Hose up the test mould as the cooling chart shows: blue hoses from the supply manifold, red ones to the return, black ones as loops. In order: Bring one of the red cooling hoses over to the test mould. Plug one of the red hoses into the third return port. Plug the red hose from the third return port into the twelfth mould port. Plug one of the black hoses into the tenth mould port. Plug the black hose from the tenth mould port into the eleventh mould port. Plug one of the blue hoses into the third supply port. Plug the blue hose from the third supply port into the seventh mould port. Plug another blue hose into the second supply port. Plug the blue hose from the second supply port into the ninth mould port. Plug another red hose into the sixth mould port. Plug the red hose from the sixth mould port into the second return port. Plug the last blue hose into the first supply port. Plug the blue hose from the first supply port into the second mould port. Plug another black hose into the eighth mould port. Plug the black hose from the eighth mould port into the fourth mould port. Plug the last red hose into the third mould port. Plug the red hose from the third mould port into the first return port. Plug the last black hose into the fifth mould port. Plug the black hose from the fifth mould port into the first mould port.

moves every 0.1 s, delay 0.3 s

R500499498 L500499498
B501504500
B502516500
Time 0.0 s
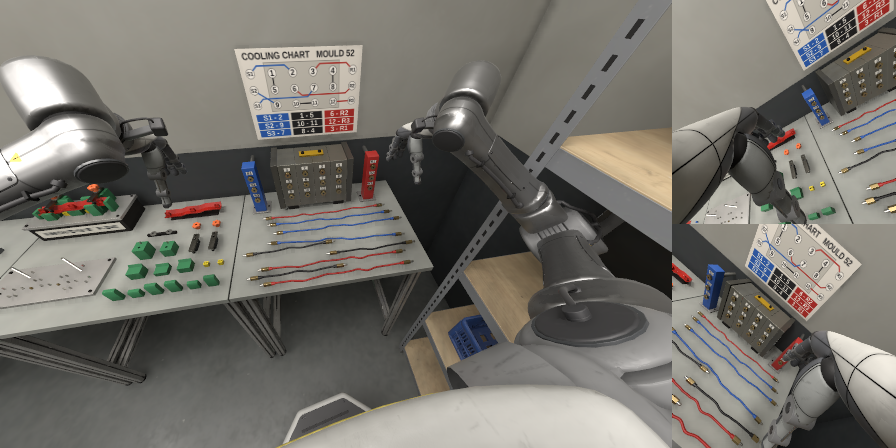C547 R539583376501600499470501595104t509490633i525612635m507613635r489613631e609588318 L406578347500600501535501406104t509510633i525388635m506387635r489387631e353555262

B504532500
B506546500
B507554500
B507559500
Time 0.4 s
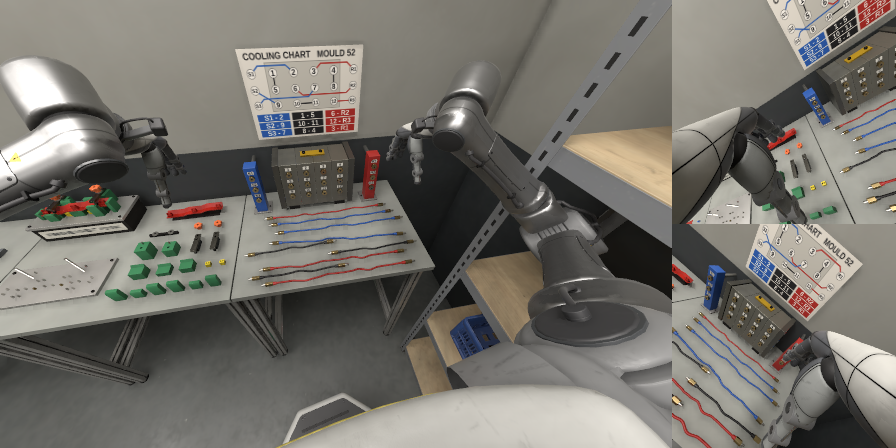C547 R538584376500600499470501595104t509490633i525612635m507613635r489613631e607588318 L405577347499600501535501406104t509510633i525388635m506387635r489387631e352555261

L501499499 B507558499
B507550499
B505538500
B503524500
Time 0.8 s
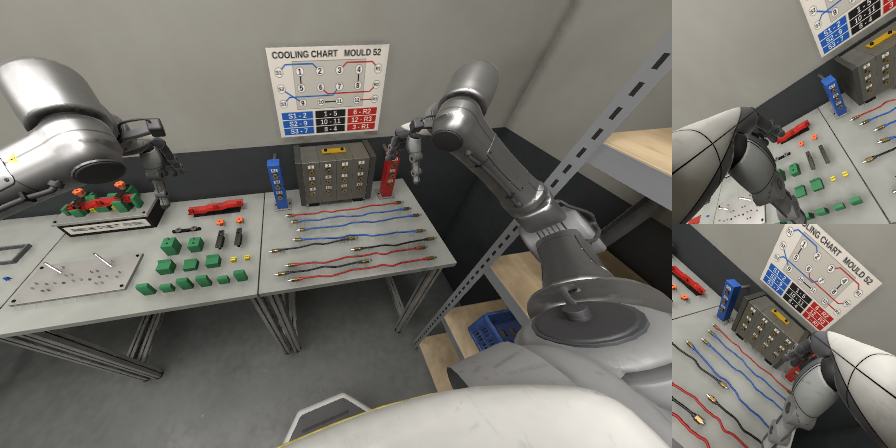C547 R538583376501600499469501595104t509490633i525612635m507613635r489613631e612588319 L405578347500600501535501406104t509510633i525388635m506387635r489387631e357555262

hold
hold
hold
hold
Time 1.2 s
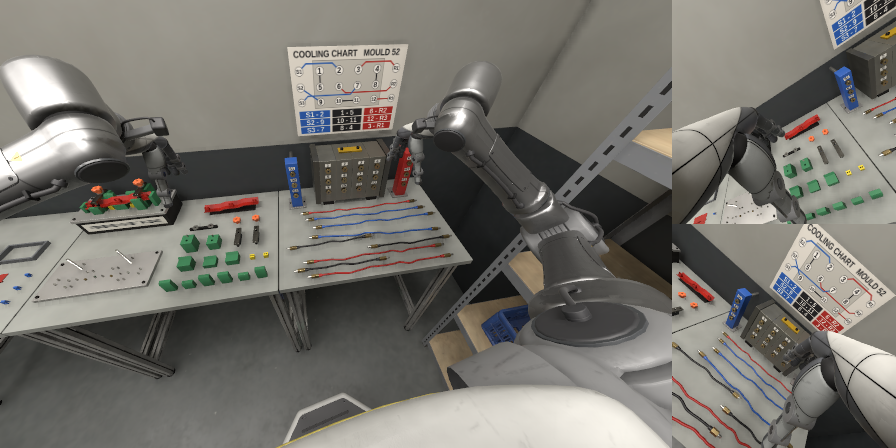C547 R540583376502600499470501595104t509490633i525612635m507613635r489613631e611588318 L407578347500600501535501406104t509510633i525388635m506387635r489387631e356555262

hold
hold
hold
hold
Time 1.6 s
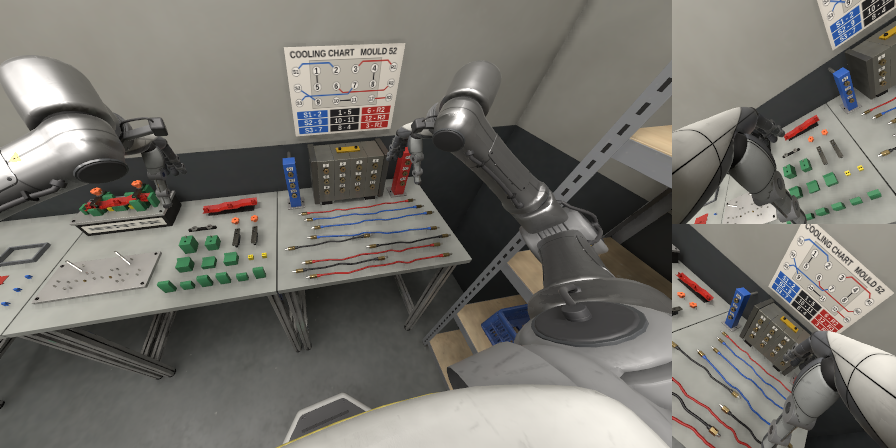C547 R538583376501600499470501595104t509490633i525612635m507613635r489613631e608588318 L406577347499600501535501406104t509510633i525388635m506387635r489387631e352555261

hold
R501499499
hold
Li499500500m500504500
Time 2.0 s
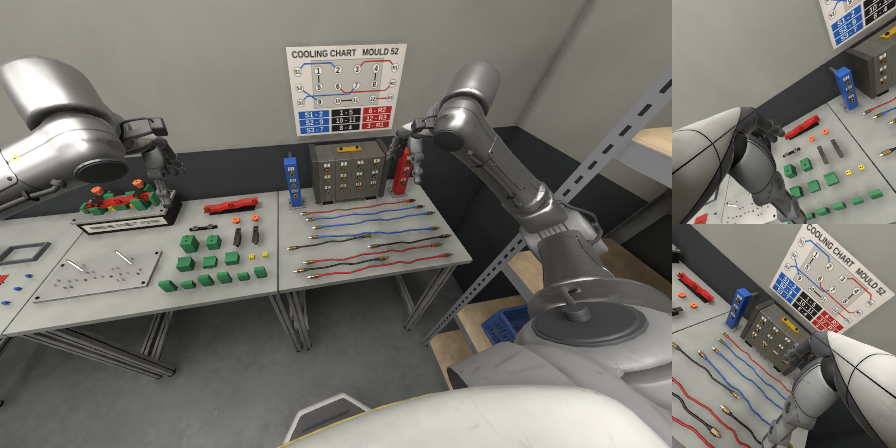C547 R539583376501600499470501595104t509490633i525612635m507613635r489613631e609588318 L406578347500600501535501406104t509510633i525388635m506387635r489387631e353555262

R499499498 Li497500500m499525496r499517501
Li494500500m499554477r499546491
Li493500500m500556458r500566460
Lm501534454r501549443
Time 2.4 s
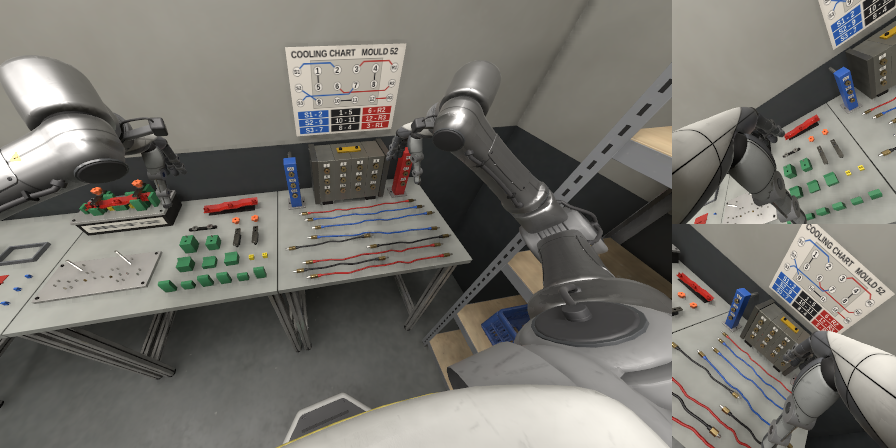C547 R539583376501600499470501595104t509490633i525612635m507613635r489613631e609588318 L406578347500600501535501406104t509510633i524387635m506390635r489387631e353555262

Lm501512472r502521453
Lm501503490
Lm500502494r500499494
Lr500499498
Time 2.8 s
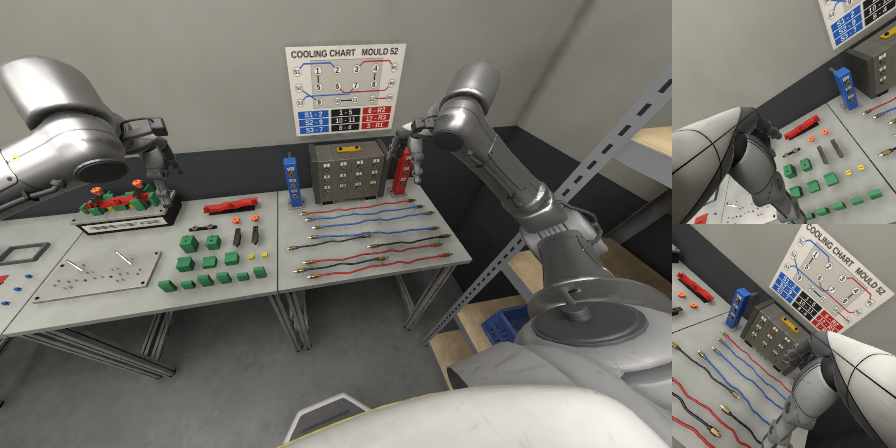C547 R539583376501600499470501595104t509490633i525612635m507613635r489613631e608588318 L406578347500600501535501406074t509510633i517389635m506451589r488457584e353555262

Ri499500500m500496500
Ri497500500m499475496r499483501
Ri494500500m499446477r499454491
Ri493500499m500444458r500434460
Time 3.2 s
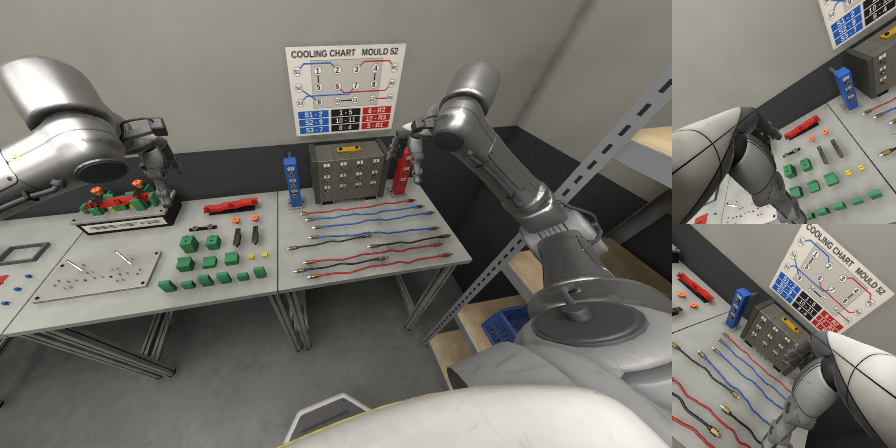C547 R539583376501600499470501595104t509490633i525612635m507613635r489613631e609588318 L406578347500600501535501406073t509510633i517389635m506453581r489456572e353555262

Rm501466454r501452443
Rm501488473r502480453
Rm501497490
Rm500498494r501500494
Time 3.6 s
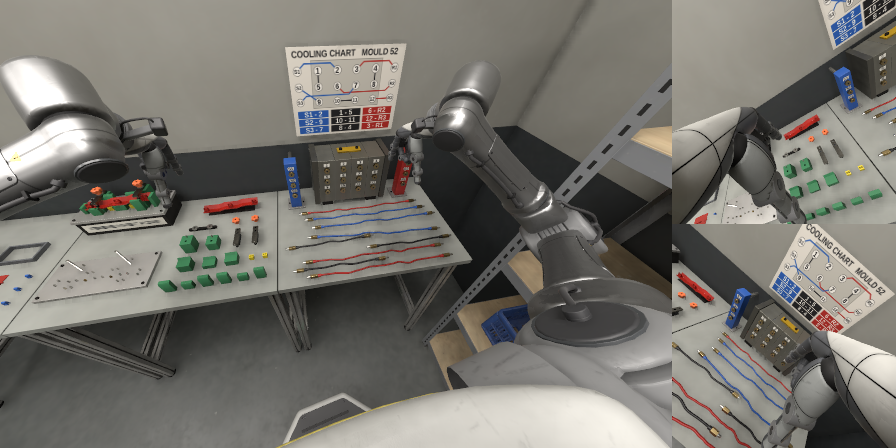C547 R539583376501600499470501595076t509490633i518612634m505553603r488551606e608588318 L406578347500600501535501406073t509510633i517389635m506453580r489456571e353555262

Rr500500498
hold
hold
hold
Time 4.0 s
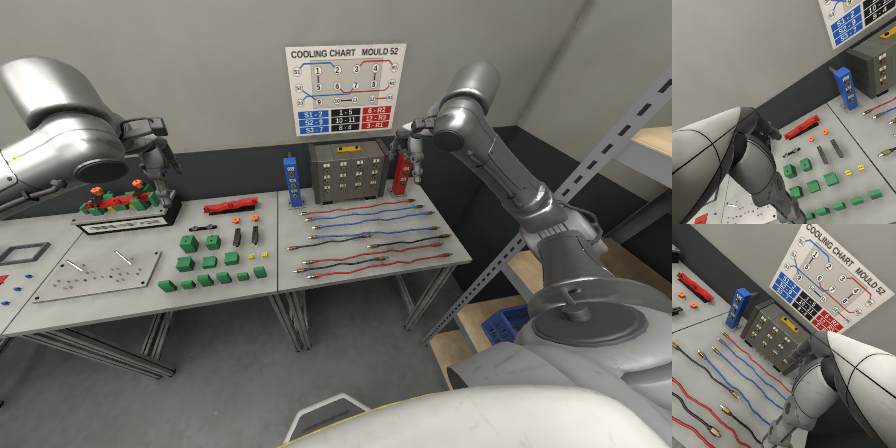C547 R539583376501600499470501595074t509490633i517612634m507547582r490543572e609588318 L406578347500600501535501406073t509510633i517389635m506453580r489456571e353555262

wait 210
R500499499
R499501504502499501500
R496504512504498502500e489514502
R494509522506498503500e480525503
R493514531508498503500e473533502
R493521538511498502500e468539498
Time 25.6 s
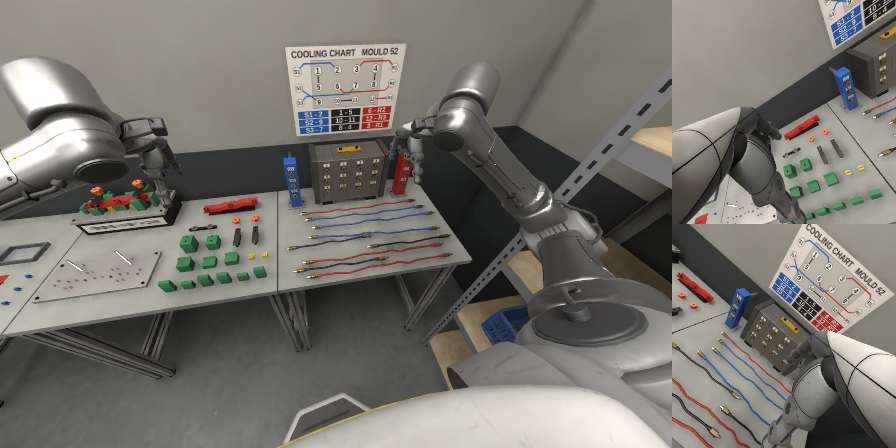C547 R539583377501600500469500595074t509490633i517612634m506547580r489544571e608589318 L406578347500600501535501406073t509510633i517389635m506453580r489456571e353555262

R494529542513498500500e461545495
R496538542514498496500e454549490
R498548540514499492500e448551486
R497557535514500488500e444550480
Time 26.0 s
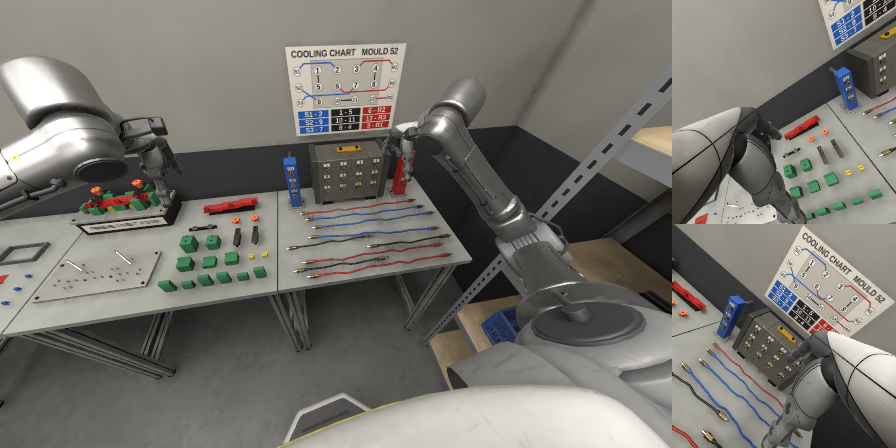C547 R536589390496599510466489593074t509490633i517612634m506547580r489544571e599601318 L406578347500600501535501406073t509510633i517389635m506453580r489456571e353555262

R496564527512500483500e441547476
R493565517510498479500e439540473
R489566507507497477500e440535470
R485562499505495476500e444528470
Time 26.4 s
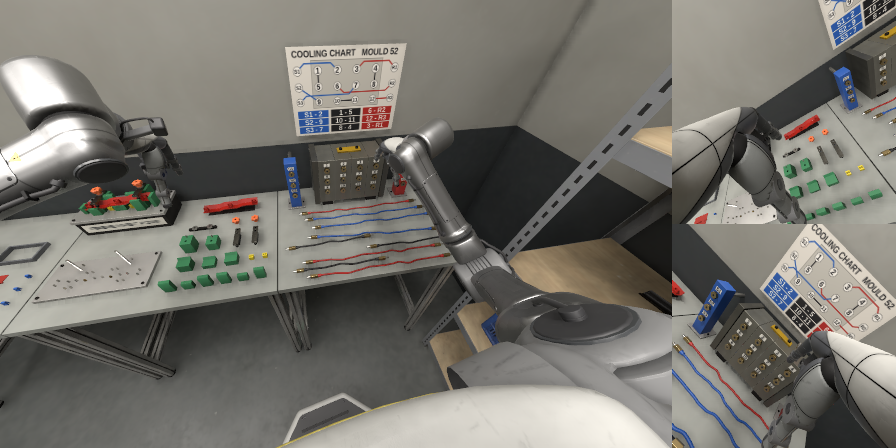C547 R535608407504596527462476590074t509490633i517612634m506547580r489544571e579620313 L406578347500600501535501406073t509510633i517389635m506453580r489456571e353555262

R483556494503494476500e449522471
R482546491502494479500e456515475
R484535490501494483500e465510479
R487524491501495487500e474506485
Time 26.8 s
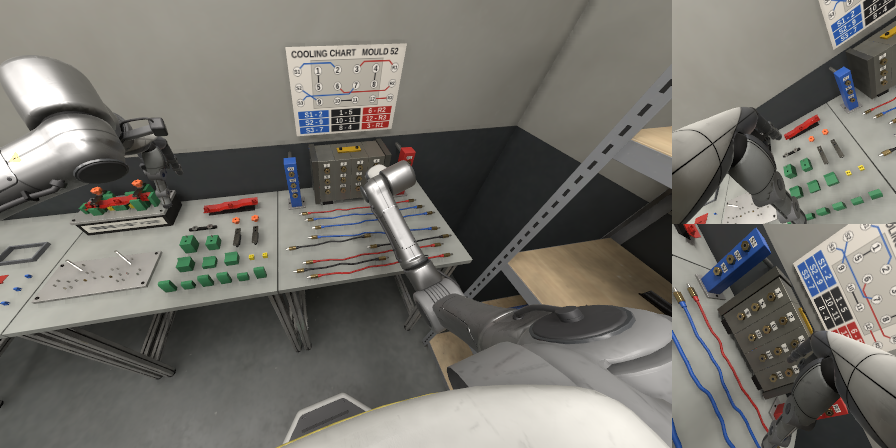C547 R532634412530588537452481585074t509490633i517612634m506547580r489544571e557635301 L406578347500600501535501406073t509510633i517389635m506453580r489456571e354555262

R492513494500497492500
R497505497
hold
hold
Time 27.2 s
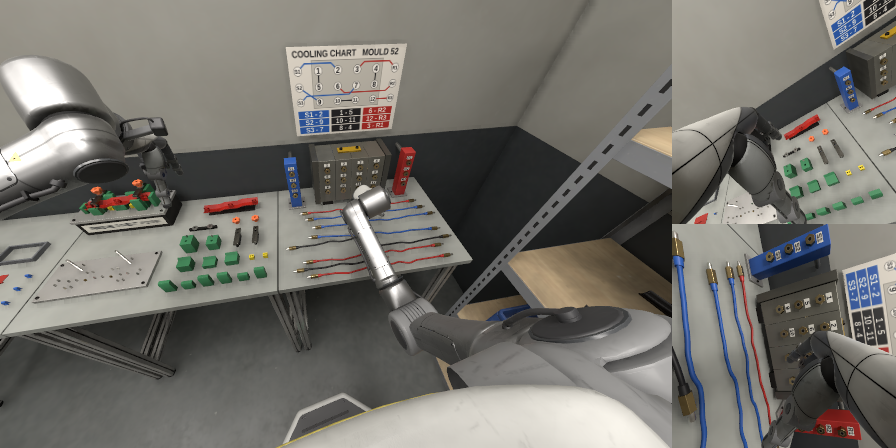C547 R526649409547578541441493581074t509490633i517612634m506547580r489544571e542640292 L406578347500600501535501406073t509510633i517389635m506453580r489456571e354555262

hold
hold
hold
R501499498
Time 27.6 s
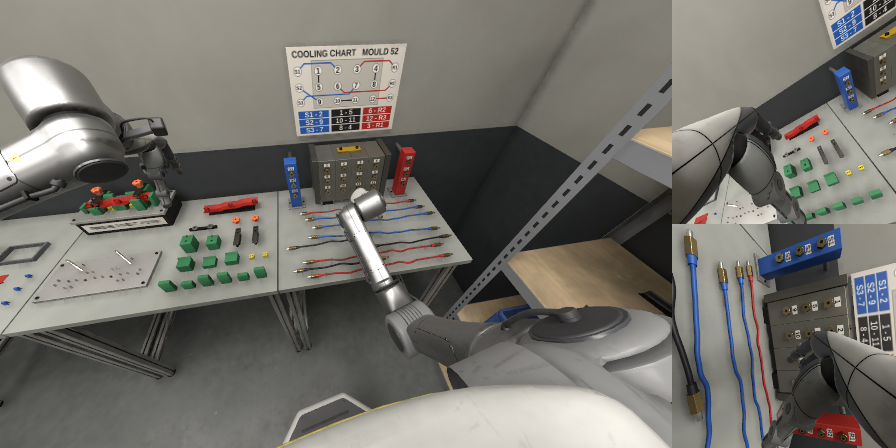C547 R525651409549576542440495580074t509490633i517612634m506547580r489544571e541640291 L406578347500600501535501406073t509510633i517389635m506453580r489456571e354555262

hold
R501499498
hold
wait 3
L501500500
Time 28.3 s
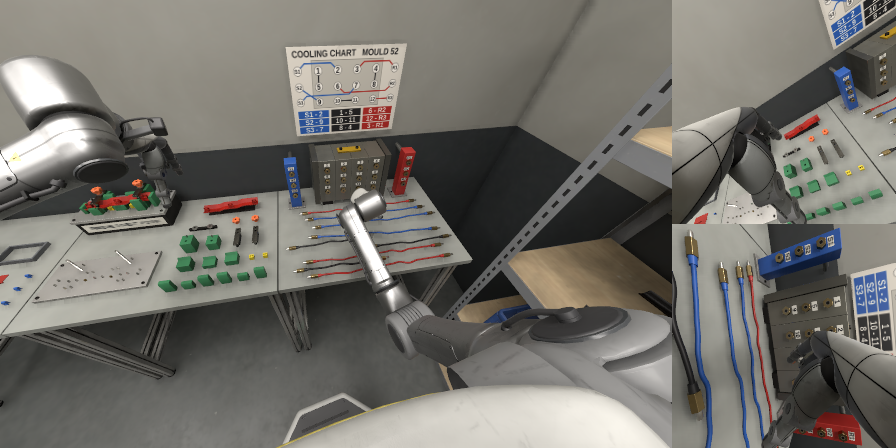C547 R525651408549576542441495580074t509490633i517612634m506547580r489544571e541640291 L406578347500600501535501406073t509510633i517389635m506453580r489456571e354555262

L501503503501501501500
L500510508501502503500e506517508
L499520514502504506500e510531511
R501499500 L499530519503505508500e515543513
L498539522503505510500e520552513
L498548521503505513500e526563511
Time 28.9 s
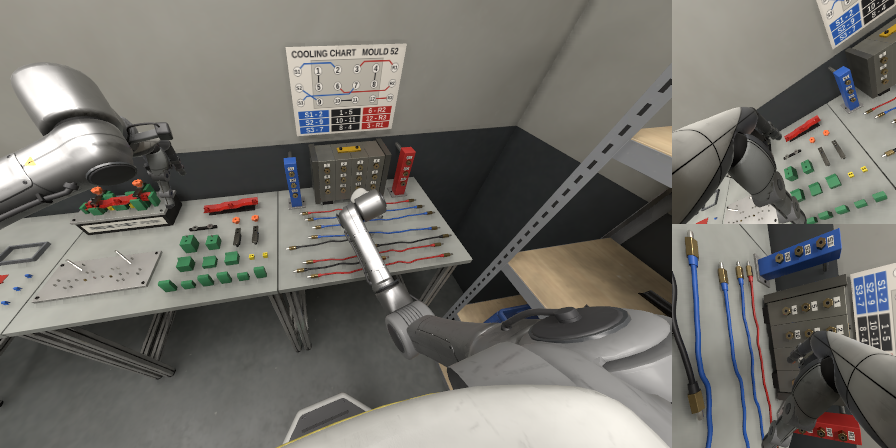C547 R525650408549576542441495580074t509490633i517612634m506547580r489544571e541640291 L405580350497600502533503406073t509510633i517389635m506453580r489456571e354557263

L498557517502505515500e533572507
L500564511500504517500e540577501
L501570503498503519500e548580495
L504572494496501521500e555579488
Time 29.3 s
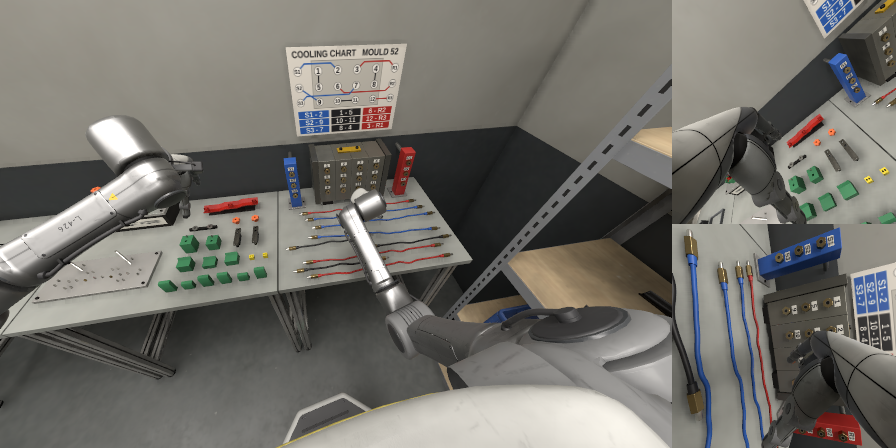C547 R525651408549576542441495580074t509490633i517612634m506547580r489544571e541640291 L404598359483598506525510404073t509510633i517389635m506453580r489456571e362578267

L507570485494498520500e561573483
L513563479493495519500e566564482
L518554477493491516500e568552485
L523542479494488513500e565538490
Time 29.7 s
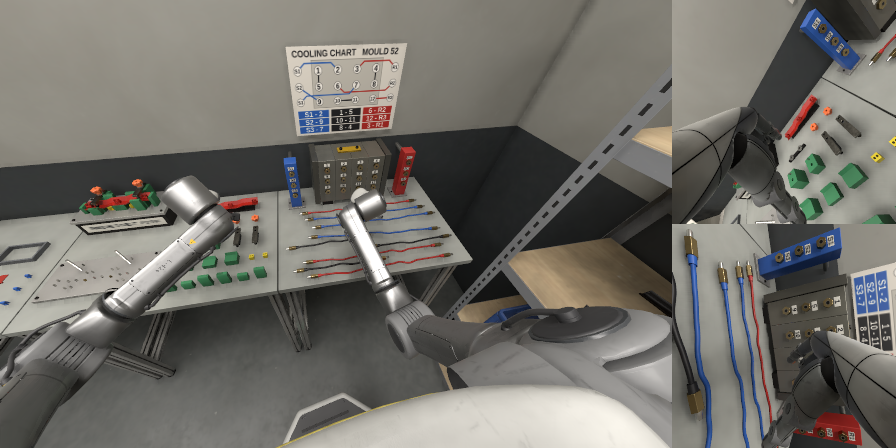C547 R525650408549576542441495580074t509490633i517612634m506547580r489544571e541640291 L403626359459591502519511402073t509510633i517389635m506453580r489456571e380609266

L525530482496487509500e559525496
L526521485497488507500e552516499
L523515488498489505500e543510501
L518510491498492504500
